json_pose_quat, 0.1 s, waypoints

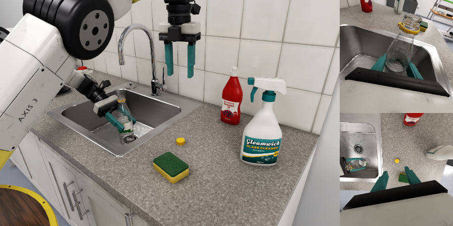R 722 -129 1165, 0 0 -100, 26 -97 0, 55. L 682 122 910, 7 -87 -49, -100 -9 1, 58. Camera 182 -557 1384, 66 59 -46, 65 -76 -4
{"right": {"position": [0.722, -0.129, 1.165], "rotation": [0.001, -0.991, -0.132, -0.001], "gripper": 0.055}, "left": {"position": [0.682, 0.122, 0.910], "rotation": [0.343, 0.641, -0.580, 0.367], "gripper": 0.058}}

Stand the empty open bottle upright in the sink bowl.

{"right": {"position": [0.722, -0.129, 1.164], "rotation": [0.001, -0.991, -0.134, -0.001]}, "left": {"position": [0.681, 0.121, 0.842], "rotation": [0.342, 0.642, -0.580, 0.367], "gripper": 0.048}}
